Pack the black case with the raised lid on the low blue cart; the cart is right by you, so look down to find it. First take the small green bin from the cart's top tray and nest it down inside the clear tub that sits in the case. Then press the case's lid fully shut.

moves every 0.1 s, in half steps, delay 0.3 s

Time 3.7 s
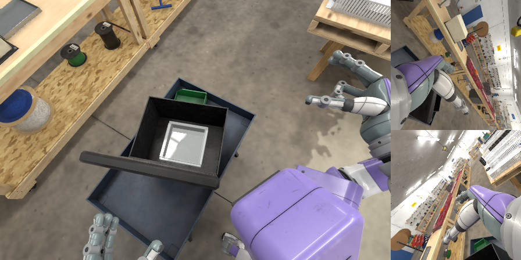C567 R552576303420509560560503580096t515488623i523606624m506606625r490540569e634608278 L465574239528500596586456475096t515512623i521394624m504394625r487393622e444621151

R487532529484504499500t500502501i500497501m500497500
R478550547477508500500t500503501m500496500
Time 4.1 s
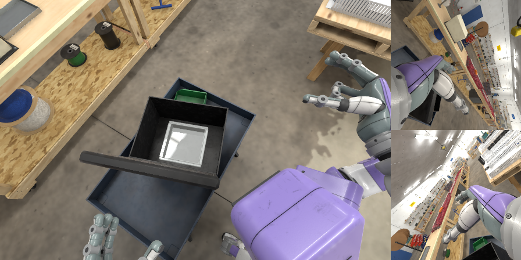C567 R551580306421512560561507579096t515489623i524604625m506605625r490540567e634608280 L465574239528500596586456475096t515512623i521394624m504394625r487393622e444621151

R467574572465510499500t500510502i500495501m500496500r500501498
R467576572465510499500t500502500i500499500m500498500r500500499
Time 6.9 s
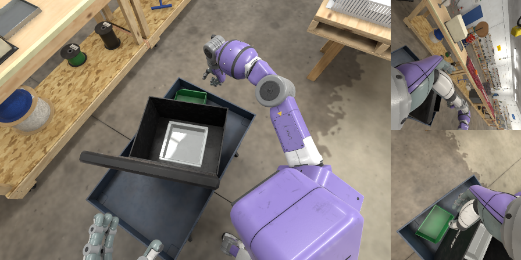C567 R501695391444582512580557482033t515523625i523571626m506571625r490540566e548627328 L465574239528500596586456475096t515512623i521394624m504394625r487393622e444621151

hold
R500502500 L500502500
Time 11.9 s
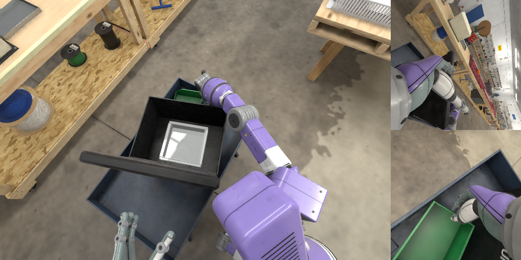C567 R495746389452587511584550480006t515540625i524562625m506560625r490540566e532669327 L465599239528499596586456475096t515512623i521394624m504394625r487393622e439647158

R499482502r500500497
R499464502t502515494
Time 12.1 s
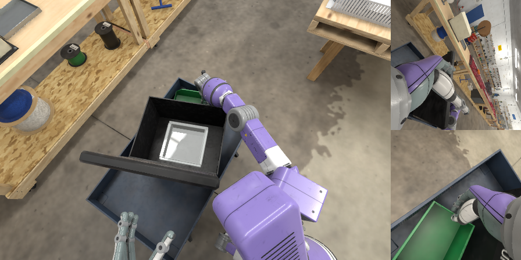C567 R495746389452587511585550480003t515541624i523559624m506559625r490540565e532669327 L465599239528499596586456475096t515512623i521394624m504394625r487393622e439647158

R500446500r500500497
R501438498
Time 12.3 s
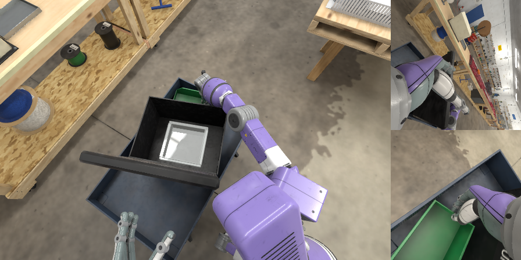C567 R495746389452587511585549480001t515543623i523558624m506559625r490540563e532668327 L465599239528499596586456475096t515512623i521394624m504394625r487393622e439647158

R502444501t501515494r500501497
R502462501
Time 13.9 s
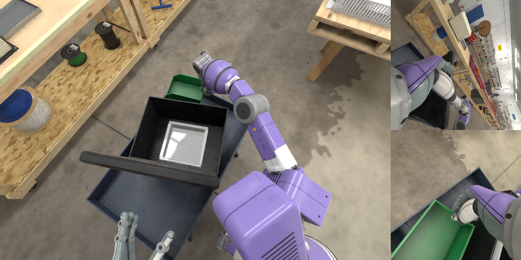C567 R495709389451587511584550480001t515542623i523558624m506558625r490542556e536647326 L465599239528499596586456475096t515512623i521394624m504394625r487393622e439647158

R497416486
R497428482e501484491
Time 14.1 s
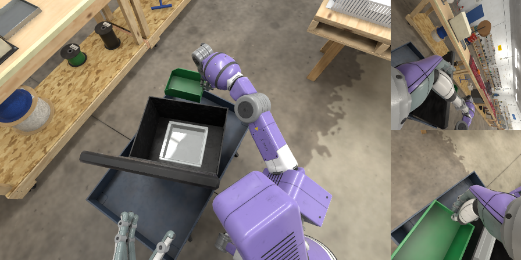C567 R495697389452587511584550480001t515542623i524558624m506558625r490543556e534645324 L465599239528499596586456475096t515512623i521394624m504394625r487393622e439647158

R499450476502500501500
R498468466
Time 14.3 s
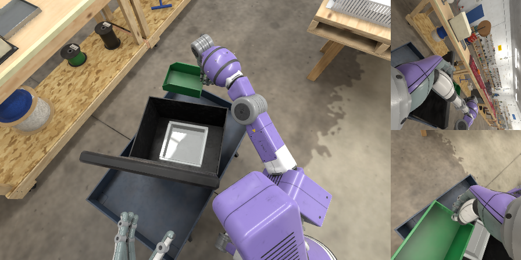C567 R495689389451587511584550480001t515542623i524558624m506558625r490543556e532644324 L465599239528499596586456475096t515512623i521394624m504394625r487393622e439647158

R496476457
R497484456501498503500
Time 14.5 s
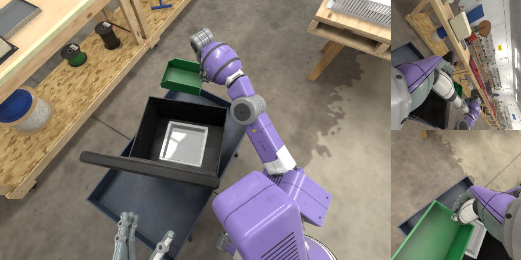C567 R494682387451587511584550480000t515542623i524557624m506558625r490543556e532643323 L465599239528499596586456475096t515512623i521394624m504394625r487393622e439647158

R495486452
R493490428501498503500
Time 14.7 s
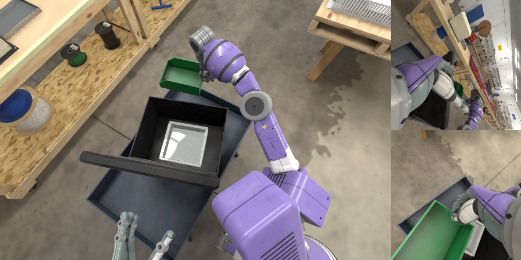C567 R494678382451587512584550480001t515542623i524557624m506558625r490543556e542635324 L465599239528499596586456475096t515512623i521394624m504394625r487393622e439647158

R493496401502498501500
R491498386502496501500e561476496
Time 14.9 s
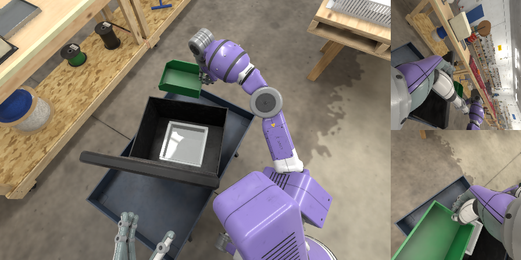C567 R494676378451586512584551481001t515542623i524557624m506558625r490543556e548631324 L465599239528499596586456475096t515512623i521394624m504394625r487393622e439647158

R491500386e545484495
R490500388501496503500e535484493
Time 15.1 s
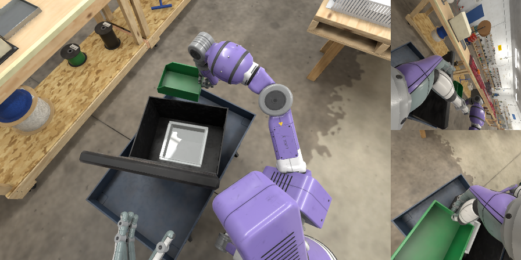C567 R493675370450586512584551482001t515542623i524557624m506558625r490543556e555627323 L465599240528499596586456475096t515512623i521394624m504394625r487393622e439647158

R489502385
R490508388e513490494
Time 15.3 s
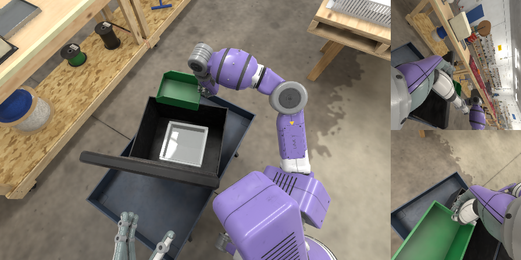C567 R492675360450586513584551483001t515542623i524557624m506558625r490543556e558626323 L465599239528499596586456475096t515512623i521394624m504394625r487393622e439647158

R490522395499498502500e504496498
R490550409501496503500t501514495m500491495e499504502
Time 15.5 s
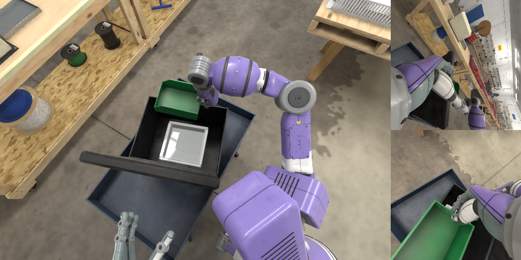C567 R491675349450585513584552485001t515542623i524557624m506558625r490543556e562625322 L465599239528499596586456475096t515512623i521394624m504394625r487393622e439647158

R493578432e491512506
R497598460e486524515
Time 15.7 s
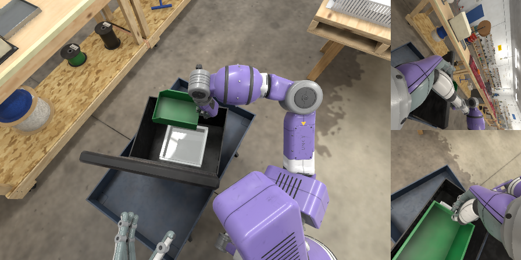C567 R490677334449585513584552486000t515542623i524557624m506558625r490543556e564623321 L465599239528499596586456475096t515512623i521394624m504394625r487393622e439647158

R498608485
R500612496
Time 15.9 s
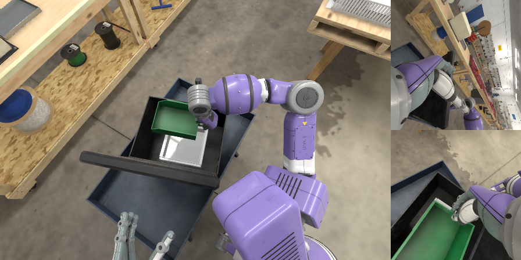C567 R489683325448585514584553487000t515542623i524557624m506558625r490543556e563624321 L465599239528499596586456475096t515512623i521394624m504394625r487393622e439647158

R501610498
R502598501
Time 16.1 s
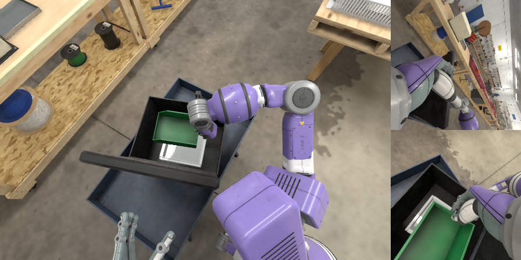C567 R488693322448585513584553487001t514542624i524557624m506558625r490543556e561627323 L465599239528499596586456475096t515512623i521394624m504394625r487393622e439647158

R502582501
R502560501
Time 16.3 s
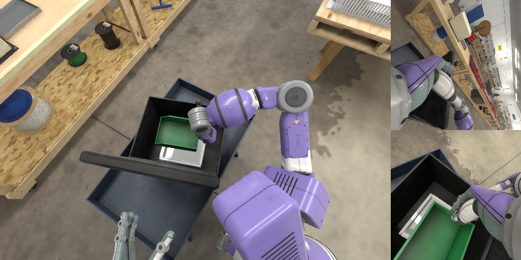C567 R488705322448585513584553487001t514542624i524557624m506558625r490543556e559630325 L465599239528500596586456475096t515512623i521394624m504394625r487393622e439647158

R502542501
R500522500
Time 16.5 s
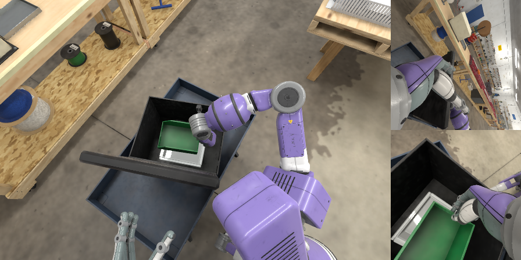C567 R488715322448585513584553487001t514542624i524557624m506558625r490543556e556633326 L465599239528499596586456475096t515512623i521394624m504394625r487393622e439647158

hold
hold
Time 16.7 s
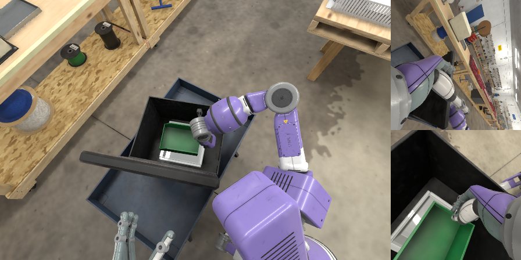C567 R488721322448585513584553487001t514542624i524557624m506558625r490543556e555635327 L465599239528500596586456475096t515512623i521394624m504394625r487393622e439647158

R501500498
R504508498497506501500e504512505
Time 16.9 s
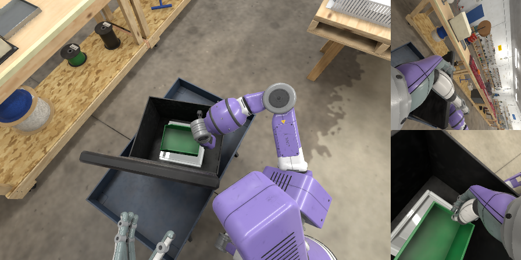C567 R488723322448585513584553487001t514542624i524557624m506558625r490543556e554635327 L465599239528499596586456475096t515512623i521394624m504394625r487393622e439647158

R507518497494510501500
R506528499494508501500
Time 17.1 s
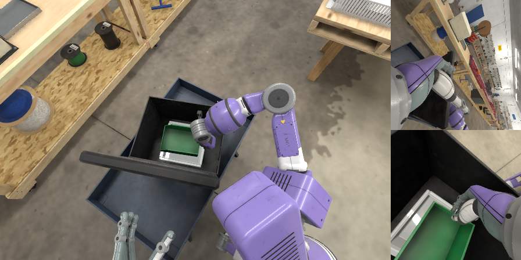C567 R488723322448585513584553487001t514542624i524557624m506558625r490543556e554635327 L465599239528499596586456475096t515512623i521394624m504394625r487393622e439647158

R504532500
R508526498
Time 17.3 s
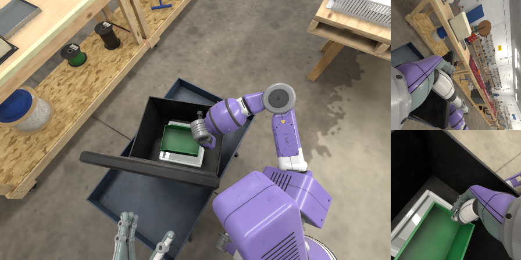C567 R489724322449585513583553484001t514542624i524557623m506558625r490543556e555637328 L465599239528499596586456475096t515512623i521394624m504394625r487393622e439647158

R511516497499500497500
R506510499498500492500
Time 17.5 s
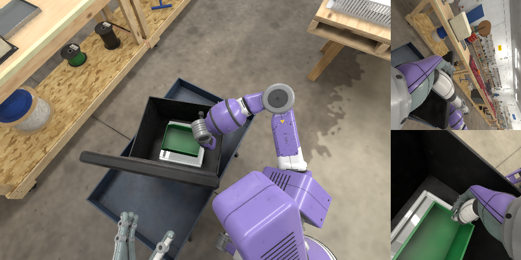C567 R489727321449585513583553481000t514542624i524557624m506558624r490543556e554638328 L465599239528499596586456475096t515512623i521394624m504394625r487393622e439647158

R494514501497500486500
R489522503498500487500
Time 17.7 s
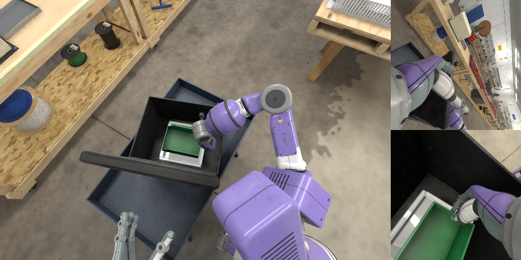C567 R490730321449585513583552481001t514542624i524557623m506558624r490543556e554639328 L465599239528499596586456475096t515512623i521394624m504394625r487393622e439647158

R492528502499500490500
R494530501499500494500
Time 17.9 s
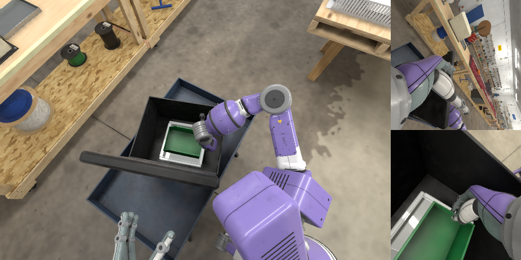C567 R491731321452587512585549480000t514542624i524557623m506558624r490543556e551639328 L465599239528499596586456475096t515512623i521394624m504394625r487393622e439647158

R493530500499500494500e479526503
R492524502498500492500t502514494i498494498m499490496e476534504
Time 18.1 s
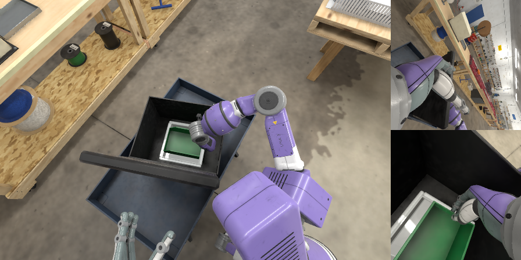C567 R490734321457590511587544480000t514542624i524557623m506558624r490543556e546641327 L465599239528499596586456475096t515512623i521394624m504394625r487393622e439647158

R491516504498500492500e478524501
R494508501499500494500e484516499
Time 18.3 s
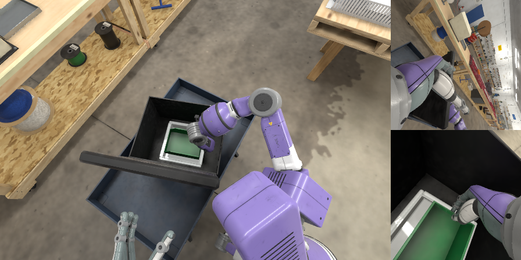C567 R489737322459590511588543480000t514542624i524557623m506558624r490543556e545641327 L465599239528499596586456475096t515512623i521394624m504394625r487393622e439647158

hold
R500500500
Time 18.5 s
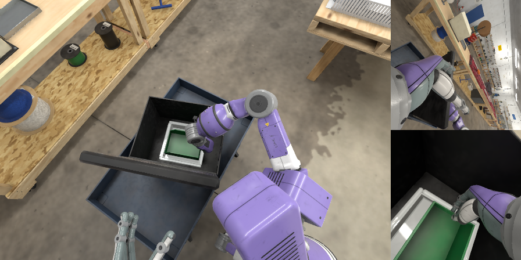C567 R488740322463592510590538479000t515542624i523557624m506558624r490543556e542646328 L465599239528499596586456475096t515512623i521394624m504394625r487393622e439647158

hold
Rt502511496i500496499m500494497
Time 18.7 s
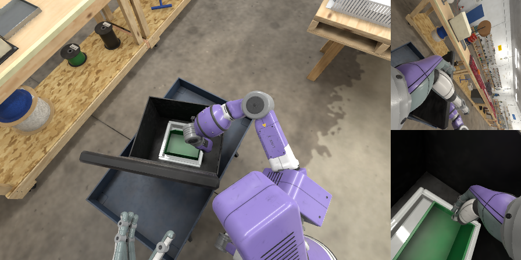C567 R488741322464593509591537479000t514542624i522556624m506557624r490543556e541647328 L465599239528499596586456475096t515512623i521394624m504394625r487393622e439647158

Rt501504499i500499500m500498499
R500500500500500500500t500499500i500501500m500501500
Rt500499500
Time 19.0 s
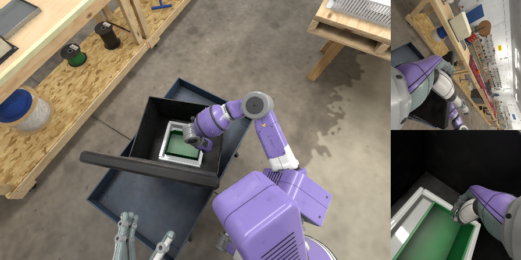C567 R488741322465593509591537479000t514541624i522556623m506557624r490543556e541647328 L465599239528499596586456475096t515512623i521394624m504394625r487393622e439647158

Rt500499500i500502500m500502500
Rt500498499i500503500m500503500
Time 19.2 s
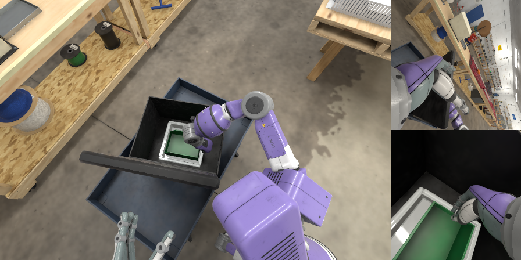C567 R488741322465593509591537479002t515540624i523557624m506557624r490543556e541647328 L465599239528499596586456475096t515512623i521394624m504394625r487393622e439647158

Rt500498499i500504500m500504500
Ri500504500m500504500
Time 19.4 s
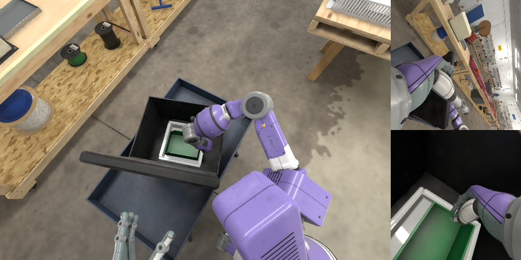C567 R488741322465593509591536479004t515539624i522557624m506558624r490543556e541647328 L465599239528499596586456475096t515512623i521394624m504394625r487393622e439647158

R500498500t500498500i500504500m500505501
R497480501t500494501i500507502m500506502r500498504
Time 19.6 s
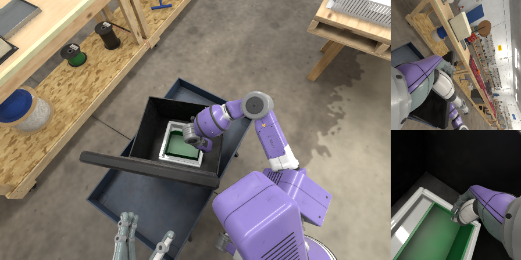C567 R488741322465593509591536479005t515539624i523558624m506559624r490543556e541647328 L465599239528499596586456475096t515512623i521394624m504394625r487393622e439647158

R497456501t500492501i501509502m500508502r500499505
R494436501i501505502m500503501r500499505
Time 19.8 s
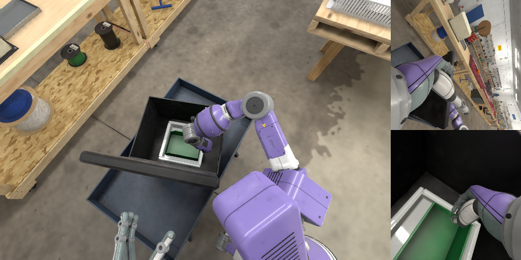C567 R488741322465593509591537479009t514537623i522560623m506561624r490543556e541647328 L465599239528499596586456475096t515512623i521394624m504394625r487393622e439647158

R492424502t501495500i501502500r500499505
R487408506t501496500i500499500r500499505
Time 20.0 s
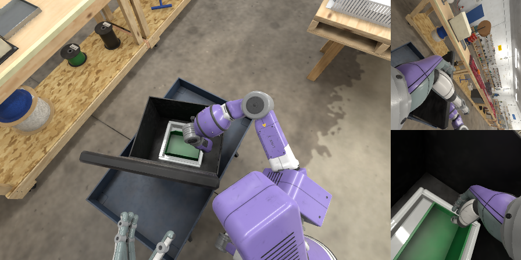C567 R488739322465593509591536479014t514535623i522564624m506564625r490543557e541646328 L465599239528499596586456475096t515512623i521394624m504394625r487393622e439647158

R485394509t500496501m500501500r500499504
R486390510t500497500e515462488
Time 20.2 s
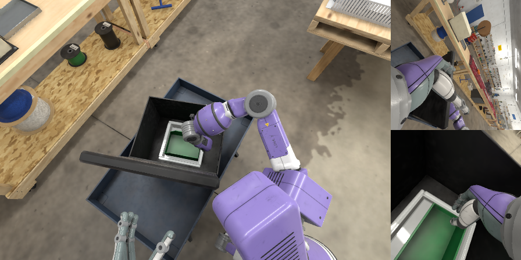C567 R487731322464593509591537479024t514530624i523569626m506568626r490542561e544641327 L465599239528499596586456475096t515512623i521394624m504394625r487393622e439647158

R486388508t500497500i500502500m500503499e511464486
R487386506499504502500e508464484
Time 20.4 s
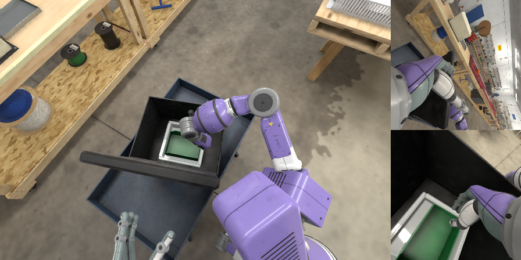C567 R486721323464593509591537479026t515527624i523568625m506567626r490541565e545636325 L465599239528499596586456475096t515512623i521394624m504394625r487393622e439647158

R489386503496506502500t500498500m500502500
R492388497492514505500t500497500i500503500m500503500
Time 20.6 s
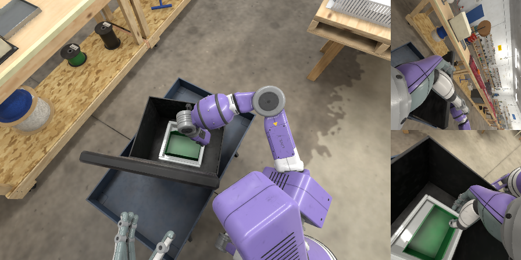C567 R484709324464593509591537479028t515525624i523568625m506568626r490540566e547633324 L465599239528499596586456475096t515512623i521394624m504394625r487393622e439647158

R495392492489520507500
R500404486485526509500t500496500i500504500m500504500
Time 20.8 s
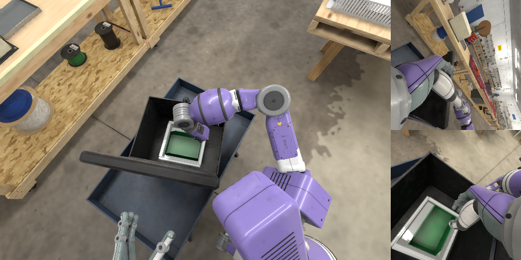C567 R483697324464593509590537477031t515524624i523570625m506570625r490540566e548628322 L465599239528499596586456475096t515512623i521394624m504394625r487393622e439647158

R503416480482530510500m500502500
R507432478482532510500t500496500i500503500m500503500
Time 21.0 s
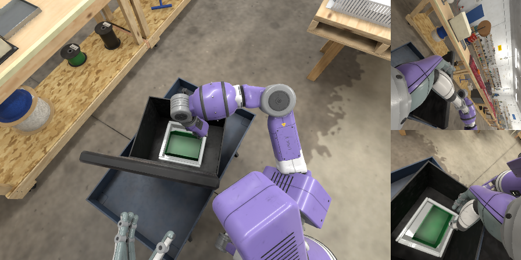C567 R482685324462592508588538471034t515523624i523571625m506572625r490540566e549625320 L465599239528499596586456475096t515512623i521394624m504394625r487393622e439647158

R509442478482532510500e529494502
R509444478481534512500t500497500i500503500m500503500e530498505
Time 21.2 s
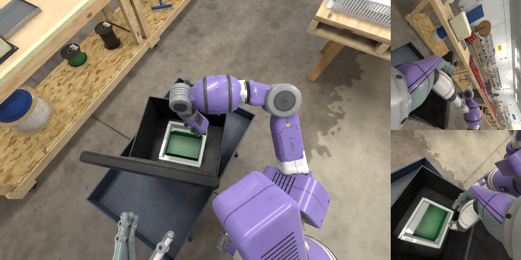C567 R482675322460591506583539460038t515521624i523573625m506574625r490540566e551622319 L465599239528499596586456475096t515512623i521394624m504394625r487393622e439647158

R509442478481532512500
R509442475481532512500t500497500i500503500m500503500
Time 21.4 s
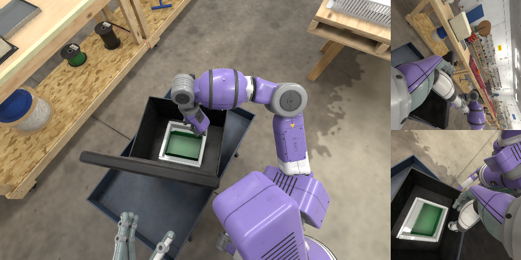C567 R483668319457590506576539448042t515519624i523575625m506575625r490540566e555621319 L465599239528499596586456475096t515512623i521394624m504394625r487393622e439647158

R509444475481532512500
R509442475481532512500t500496500i500503500m500503500
